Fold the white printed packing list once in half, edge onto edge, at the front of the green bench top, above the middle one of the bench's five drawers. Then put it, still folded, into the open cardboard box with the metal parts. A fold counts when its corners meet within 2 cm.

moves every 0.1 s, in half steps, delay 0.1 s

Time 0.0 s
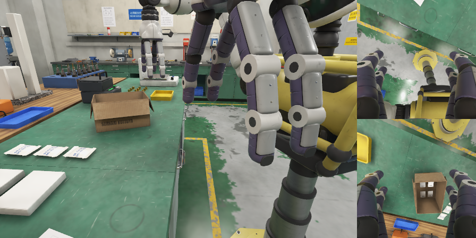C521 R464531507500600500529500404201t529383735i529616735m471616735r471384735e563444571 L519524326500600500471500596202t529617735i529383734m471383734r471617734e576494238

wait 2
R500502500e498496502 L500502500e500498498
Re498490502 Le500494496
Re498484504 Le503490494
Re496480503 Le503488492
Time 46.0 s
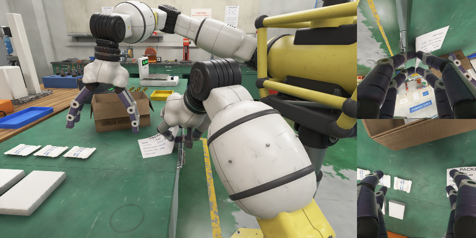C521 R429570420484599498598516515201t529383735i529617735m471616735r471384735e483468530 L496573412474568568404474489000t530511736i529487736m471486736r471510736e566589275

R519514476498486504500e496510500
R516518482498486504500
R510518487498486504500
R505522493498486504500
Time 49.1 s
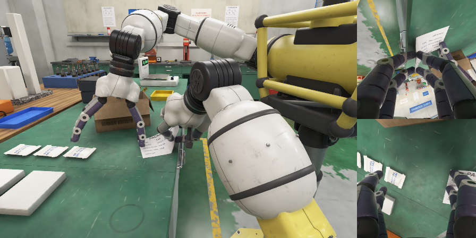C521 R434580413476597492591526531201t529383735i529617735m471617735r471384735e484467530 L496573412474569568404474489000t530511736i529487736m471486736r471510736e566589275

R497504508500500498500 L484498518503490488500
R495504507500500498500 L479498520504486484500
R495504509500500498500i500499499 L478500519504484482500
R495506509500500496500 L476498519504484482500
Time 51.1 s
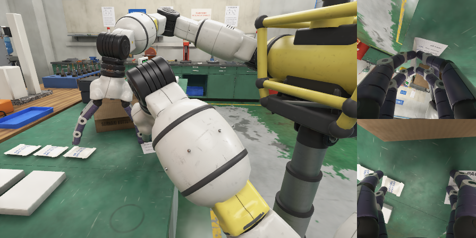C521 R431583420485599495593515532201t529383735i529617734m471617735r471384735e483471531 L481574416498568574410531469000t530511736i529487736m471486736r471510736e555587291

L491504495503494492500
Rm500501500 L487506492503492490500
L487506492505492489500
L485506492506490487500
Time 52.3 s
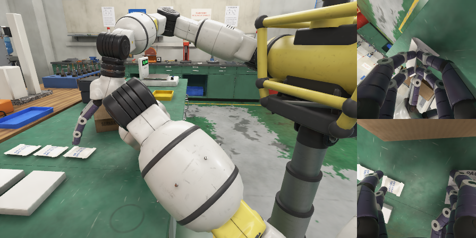C521 R431583420485599495593515532201t529383735i529617734m471617735r471384735e483471531 L473578412500560580435561455000t530511736i529487736m471486736r471510736e559591292

L494512503482494484500e470470513
L493510505478496483500e462460518
L497510506478496483500
L498510504478494483500
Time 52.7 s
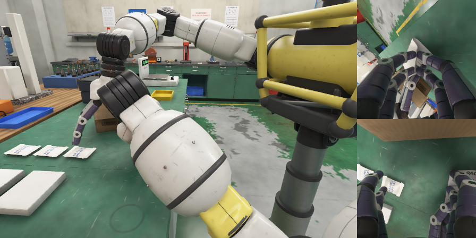C521 R431583420485599496593515532201t529383735i529617734m471617735r471384735e483470530 L472580412504568573445563445000t530511736i529487736m471486736r471510736e554586295

L498512504478496483500
L495510505480498483500
L495508505482498484500e464448512
R500500500 L495508505484498486500e466440500
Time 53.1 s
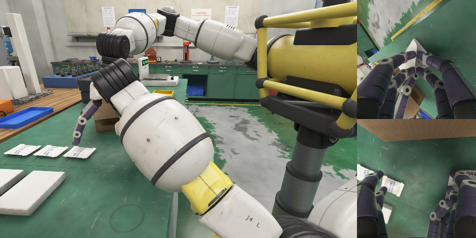C521 R431583420485599496593515532201t529383735i529617734m471617735r471384735e483470530 L472583413512577563455561435000t530510736i529487736m471486736r471510736e546578299

L496508503484500486500e469444504
L496508503486500486500e474456511
L498508504489498489500e477462509
L498506502489498491500e481462504
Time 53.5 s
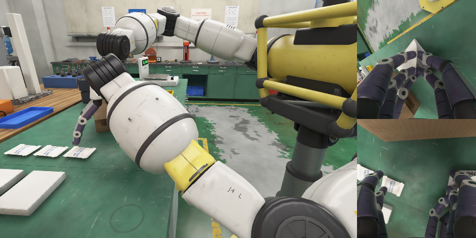C521 R431583420485599496593515532201t529383735i529617734m471616735r471384735e483470530 L472585414521581554461558428000t530510736i529487736m471486736r471510736e540567301

L498504500491500493500e484466502
Le492482501
hold
Rm500501500 L500502500500498500500
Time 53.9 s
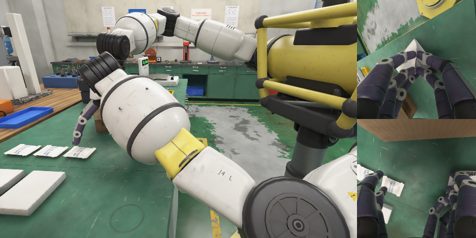C521 R431583420485599496593515532201t529383735i529617734m471616735r471384735e483471531 L471586413525583550464556425000t530510736i529487736m471486736r471510736e536560302

L500502500
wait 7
Rm500501499
hold
hold
L500504500
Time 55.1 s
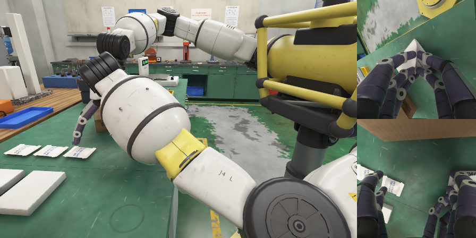C521 R431583420485599495593515532201t529383735i529617734m471617734r471384735e483470531 L471586413525583550465556425000t530510736i529487736m471487736r471510736e536560302

L498508502498500498500
hold
hold
hold
R498494500498500502500
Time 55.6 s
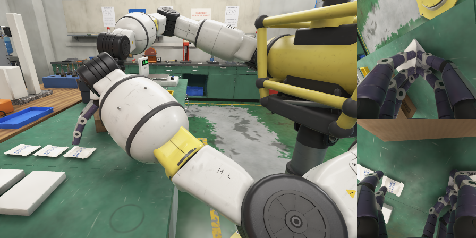C521 R431583420485599496593516532201t529383735i529617734m471616734r471384735e483470531 L471586413526583550465556425000t530510736i529487736m471487736r471510736e536559302

R494486499497498506500e503500510
R492480499497498508500
R492480501497498506500
R490478503497500506500
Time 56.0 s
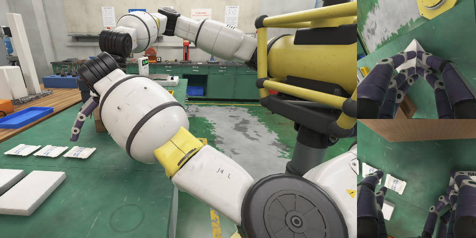C521 R430580419481598494592520533201t529383735i529617734m471617734r471384735e483470532 L471586413526583550465556425000t530510736i529487736m471487736r471510736e536559302

R487476507497500506500m500500501
R489474507497500506500
R491474509497500506500
R497470510499500506500m500499500
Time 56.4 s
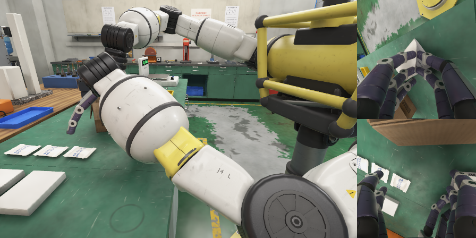C521 R428575420477597492591524533201t529383735i529617734m471618735r471384735e485467535 L471586413526583550465556425000t530510736i529487736m471487736r471510736e536559302

R503468512499500506500e512490520
R507464513e511490522
R510464513500500504500e513486522
R517464512498500504500
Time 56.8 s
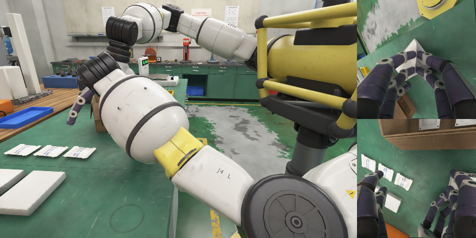C521 R428568423473596491590528532201t529383735i529617734m471617735r471384735e488465540 L471586413526583550465556425000t530510736i529487736m471487736r471510736e536559302

R523472513
R523482511500500502500
R527488509500500502500
R535492510500500502500
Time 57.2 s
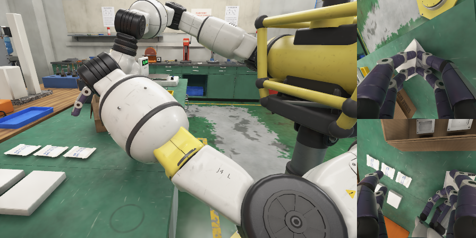C521 R433562425470595489589532532201t529383735i529617734m471617735r471384735e491461545 L471586413526583550465556425000t530510736i529487736m471487736r471510736e536559302

R539492513500500502500e512494520
R541494511e510498519
R541496509500500500500e510496517
R535500506e507496511
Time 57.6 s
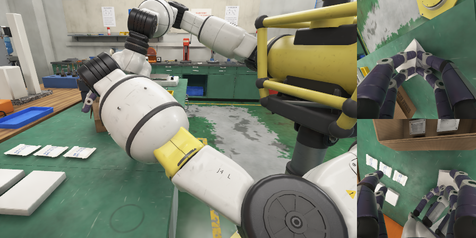C521 R441561428468594489589534532201t529383735i529617734m471617735r471384735e494460550 L471586413526583550465556425000t530510736i529487736m471487736r471510736e536559302

R530506500
R527518493
R526526489
R524532489
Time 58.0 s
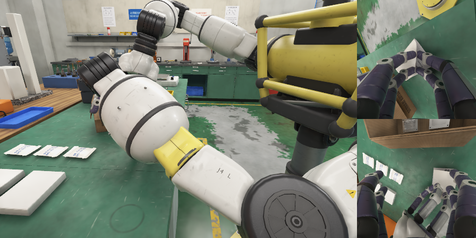C521 R448563427468594489589534531201t529383735i529617734m471617735r471384735e495459551 L471586413526583550465556425000t530510736i529487736m471487736r471510736e536559302

R519530490500500500500
R515530494e491512493
R513530495e490516497
R510530499
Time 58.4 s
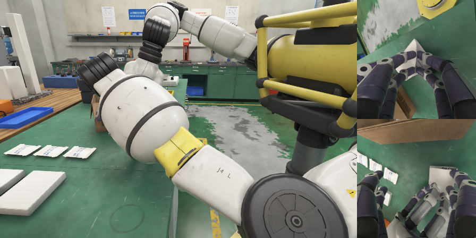C521 R452569426467594489588535531201t529383735i529617734m471617735r471384735e493460548 L471586413526583550465556425000t530510736i529487736m471487736r471510736e536559302

R512526501
R514522502
R514518504
R511518505
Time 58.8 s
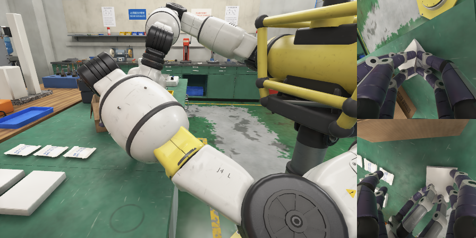C521 R454574426467594489588534531201t529383735i529617734m471617735r471384735e492462548 L471586413526583550465556425000t530510736i529487736m471487736r471510736e536559302

R509514507
R505510505
hold
hold
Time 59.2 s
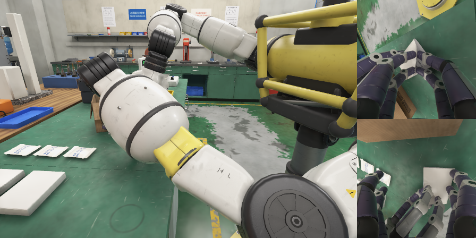C521 R456577427467594489588534531201t529383735i529617734m471617735r471384735e492463549 L471586413526583550465556425000t530510736i529487736m471487736r471510736e536559302

hold
R500504500
R500506500
R498508500
R498508500e503490492
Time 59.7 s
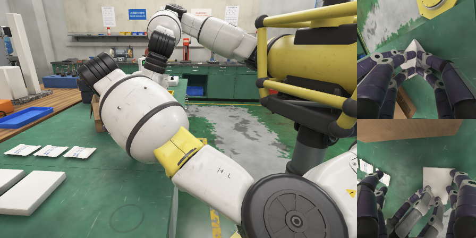C521 R456578427468594489589534531201t529383735i529617734m471617735r471384735e492463548 L471586413526583550465556425000t530510736i529487736m471487736r471510736e536559302

R498508500e505480491
Re505480491
hold
R500506500
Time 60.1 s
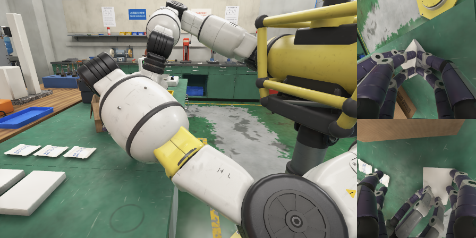C521 R456578427469594489589533532201t529383735i529617734m471617735r471384735e493460547 L471586413526583550465556425000t530510736i529487736m471487736r471510736e536559302

hold
Rm500501500
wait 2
R500498502
R500492500
R500482498
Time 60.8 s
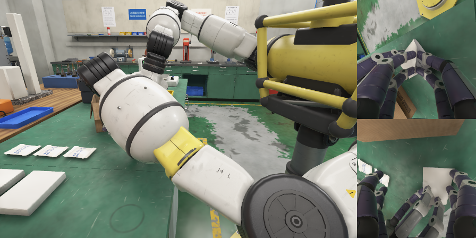C521 R456578427469594489589533532201t529383735i529616734m471617735r471384735e493459547 L471586413526583550465556425000t530510736i529487736m471487736r471510736e536559302

R501478494
R501480494
R501484494
hold
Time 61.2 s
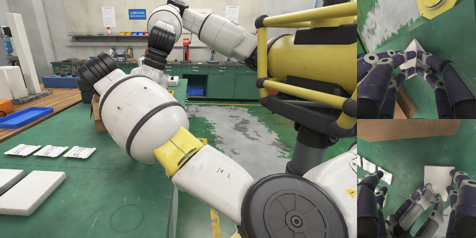C521 R456574426468594489589534531201t529383735i529617734m471617735r471384735e494457547 L471586413526583550465556425000t530510736i529487736m471487736r471510736e536559302

hold
hold
R500510502
R499518506
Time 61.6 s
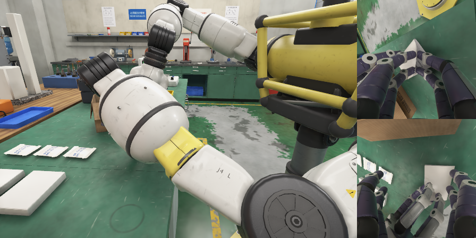C521 R456573425468594489589534531201t529383735i529617734m471617735r471384735e494456546 L471586413526583550465556425000t530510736i529487736m471487736r471510736e536559302

R498522504
R498520502
R500516500
R500510500
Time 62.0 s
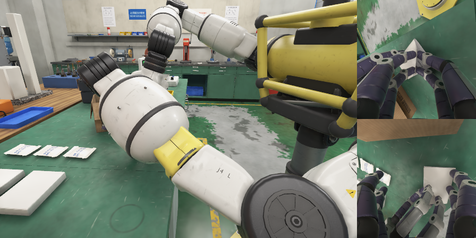C521 R456577426468594489589534532201t529383735i529617734m471617735r471384735e493458546 L471586413526583550465556425000t530510736i529487736m471487736r471510736e536559302

R500506500
hold
hold
hold
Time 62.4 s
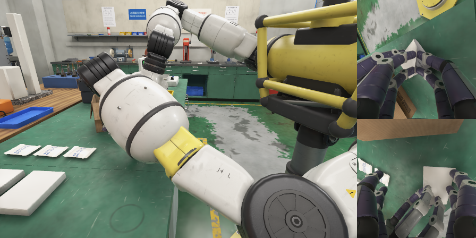C521 R456578426469594489589533532201t529383735i529616734m471617735r471384735e493458546 L471586413526583550465556425000t530510736i529487736m471487736r471510736e536559302

L500500500e499494494
L500494500t500483492e495484489
Ri500501500 L500490502t500488494i500519492m500519492r500482491e495486491
Rm500500499 L501488506t500497497i500508496m500508496r500494496
L501490506t499509499i500493499m500494499r500509499
